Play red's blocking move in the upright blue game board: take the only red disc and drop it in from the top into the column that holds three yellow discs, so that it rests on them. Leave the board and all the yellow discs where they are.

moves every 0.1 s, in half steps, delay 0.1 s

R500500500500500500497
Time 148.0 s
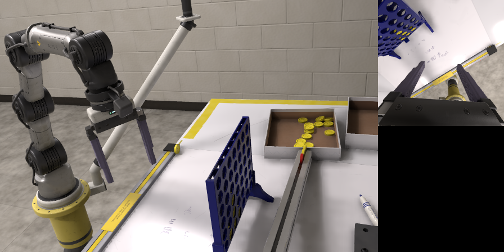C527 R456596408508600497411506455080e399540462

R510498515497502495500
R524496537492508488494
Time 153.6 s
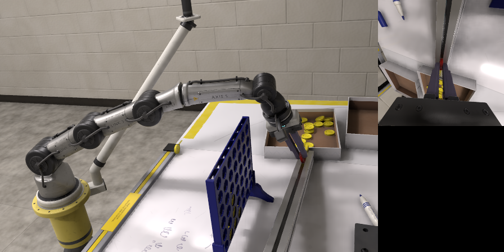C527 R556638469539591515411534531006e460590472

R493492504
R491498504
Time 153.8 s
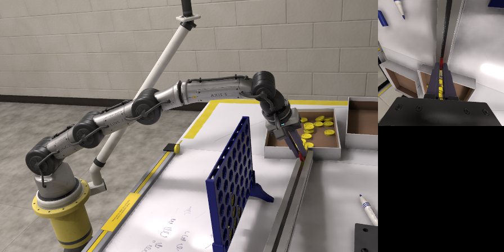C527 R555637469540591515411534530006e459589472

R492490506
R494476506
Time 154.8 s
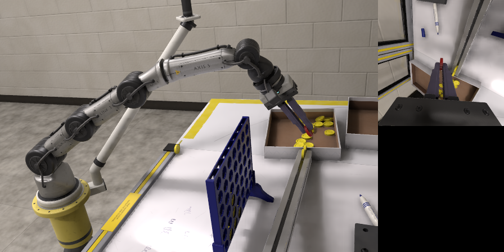C527 R555610456555584495419554521006e451575472

R425436441472514509500
R422438444473516510500
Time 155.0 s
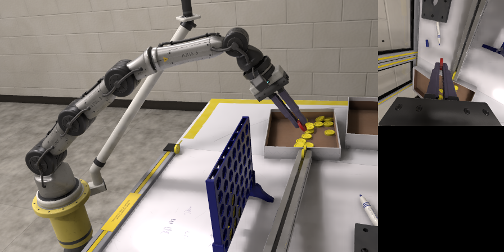C527 R549602449553583484419556520006e445567473

R419444443474518512500
R417446442477518515500
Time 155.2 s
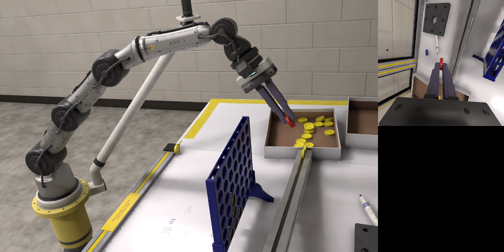C527 R540595442549583472419555519006e440560474

R415450441477520520500
R415456441477520523500
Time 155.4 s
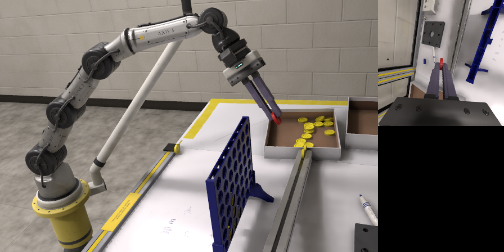C527 R531589436543582462417552520006e435556474

R421466442478520524500
R428476445482520527500
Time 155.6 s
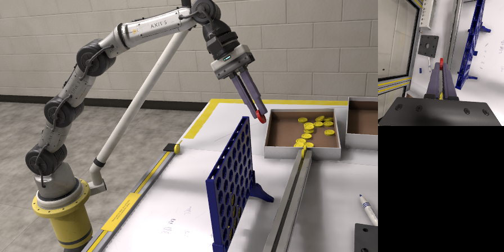C527 R522584430533581452415547522006e433554474

R437488448485520529500
R445498450488520529500
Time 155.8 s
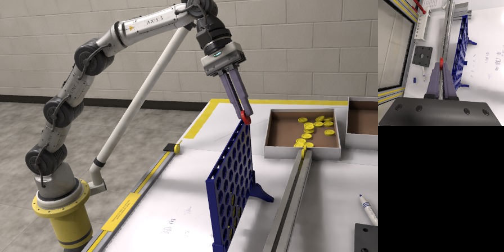C527 R512581422518580443412539526006e434555473

R458508458491516530500
R469516468494514528500
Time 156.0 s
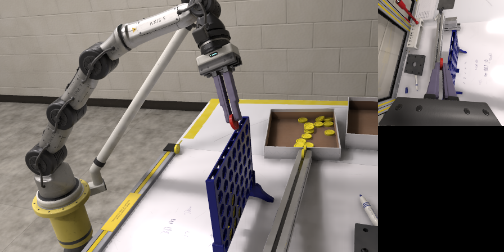C527 R506581417505579439410530531006e438559471

R478522478497512521500
R487524487500508514500
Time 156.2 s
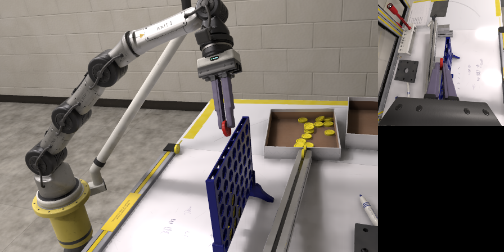C527 R504582414497578438409523534006e441562470

R494520494501504509500
R499516498
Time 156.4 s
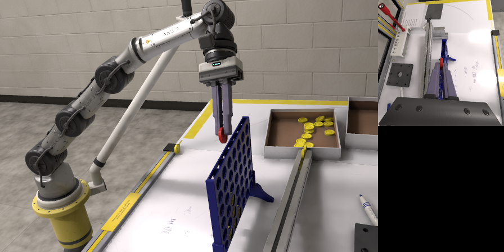C527 R502585413491578438409518537006e444565469

hold
R501502502
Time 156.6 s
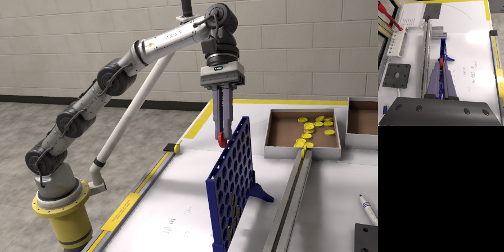C527 R502587412489578438409517537006e444566469

hold
hold
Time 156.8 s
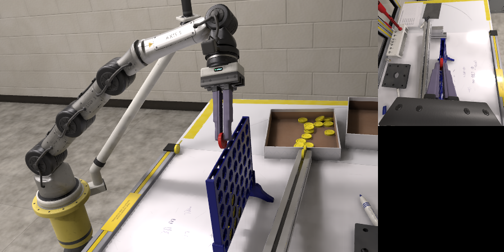C527 R502587412489578438409517537006e444566469

R500500500
R499502496
R497504492
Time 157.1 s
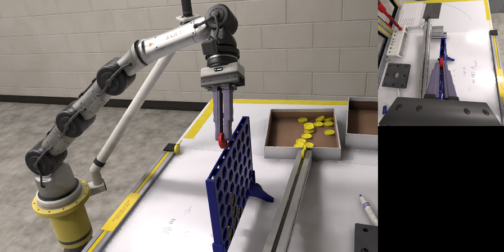C527 R502587413489578438409517537006e444566469

R498508494
R499510498
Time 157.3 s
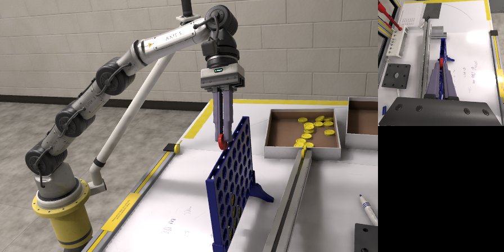C527 R502587412489578438409517537006e443565468

R500510500
R500508500
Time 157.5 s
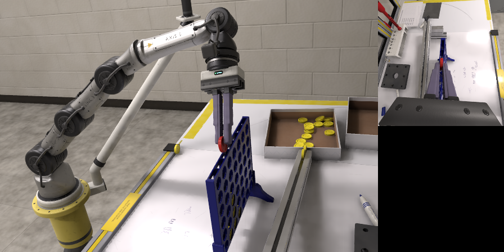C527 R502589411489578438409517537006e443564468

R501510502
R501510502
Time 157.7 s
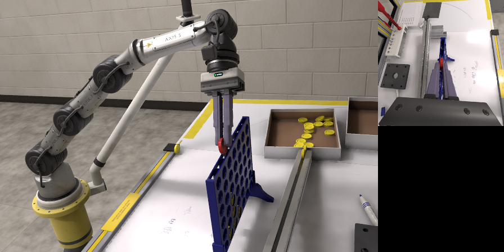C527 R502589411489578438409517537006e442564469

R500508500
hold
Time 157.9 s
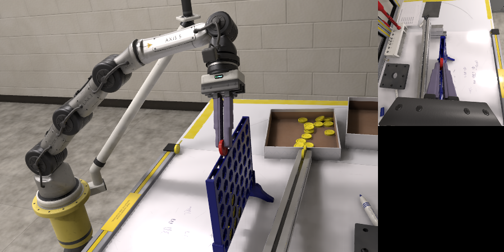C527 R502591412489578438409517537006e442563469

hold
hold
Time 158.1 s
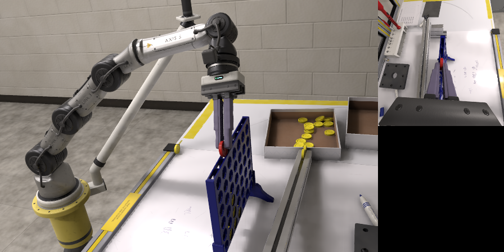C527 R502591412489578438409517537006e441563469

R500500500500500500516
hold
